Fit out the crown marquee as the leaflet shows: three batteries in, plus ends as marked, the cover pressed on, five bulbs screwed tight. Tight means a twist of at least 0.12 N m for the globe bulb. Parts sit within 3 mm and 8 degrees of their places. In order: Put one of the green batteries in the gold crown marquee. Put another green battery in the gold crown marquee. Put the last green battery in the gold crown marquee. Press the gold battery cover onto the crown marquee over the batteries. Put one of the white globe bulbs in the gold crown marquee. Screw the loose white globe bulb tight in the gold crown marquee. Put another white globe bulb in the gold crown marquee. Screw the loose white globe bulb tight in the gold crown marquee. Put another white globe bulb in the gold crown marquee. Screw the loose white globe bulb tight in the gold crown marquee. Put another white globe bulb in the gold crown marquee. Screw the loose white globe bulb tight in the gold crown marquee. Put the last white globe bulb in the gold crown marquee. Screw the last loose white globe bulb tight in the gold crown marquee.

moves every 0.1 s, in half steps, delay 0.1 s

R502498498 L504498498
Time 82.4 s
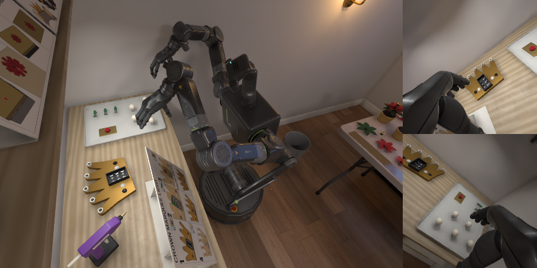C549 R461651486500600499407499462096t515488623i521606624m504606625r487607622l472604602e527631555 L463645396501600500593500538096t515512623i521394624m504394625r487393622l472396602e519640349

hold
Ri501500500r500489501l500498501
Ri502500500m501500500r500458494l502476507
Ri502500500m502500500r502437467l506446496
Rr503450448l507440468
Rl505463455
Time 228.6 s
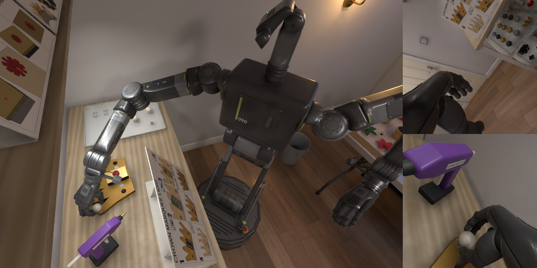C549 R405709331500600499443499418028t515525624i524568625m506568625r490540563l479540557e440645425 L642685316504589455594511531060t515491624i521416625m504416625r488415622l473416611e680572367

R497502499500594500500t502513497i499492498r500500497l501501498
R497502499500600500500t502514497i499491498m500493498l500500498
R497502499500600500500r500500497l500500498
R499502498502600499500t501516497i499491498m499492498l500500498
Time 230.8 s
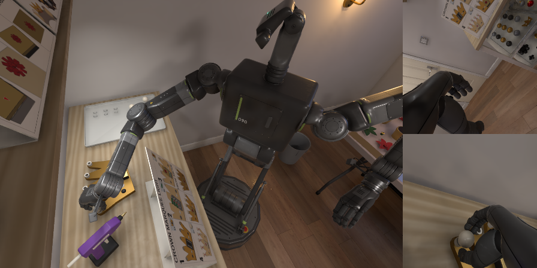C549 R405709332499600500400499495037t516521624i524573625m506572625r490541559l478542552e444651412 L642685316504589455594511531060t515491624i521416625m504416625r488415622l473416611e680572367

R499498498497402499500r500499505l501497504
R501498497498402501500r500500504e481468558
R501498496498408501500r500501503l501499503
R499496496497418499500r500500502e487468522
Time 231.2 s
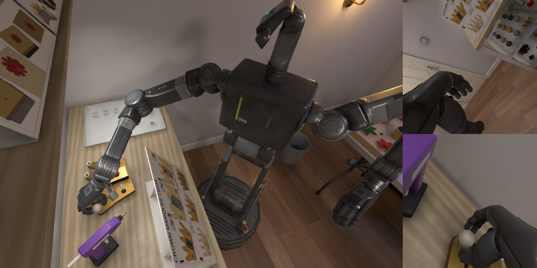C549 R405710331499600500426500432038t515520624i524573626m506573625r490540564l479538557e440645424 L642685316504589455594511531060t515491624i521416625m504416625r488415622l473416611e680572367

R497496497497426499500
R497496497497430499500r500500501l500500501
R499496496497432499500
R498496494498438501500l500501501
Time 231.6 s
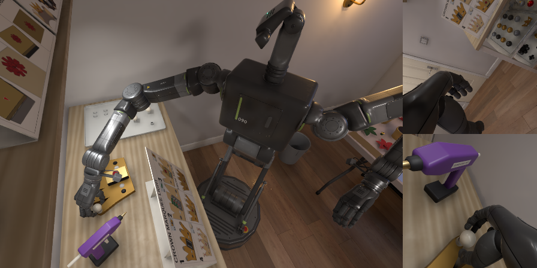C549 R405709331500600500471500404038t515520624i524573626m506573625r490540566l479538559e439643424 L642685316504589455594511531060t515491624i521416625m504416625r488415622l473416611e680572367

R501498496498460501500
R501500497500484500500
hold
hold
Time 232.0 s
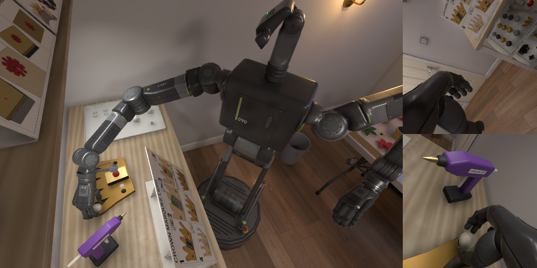C549 R406709330500600499495499400038t515520624i524573625m506573625r490540566l479539559e440644421 L642685316504589455594511531060t515491624i521416625m504416625r488415622l473416611e680572367

hold
hold
hold
R498500501
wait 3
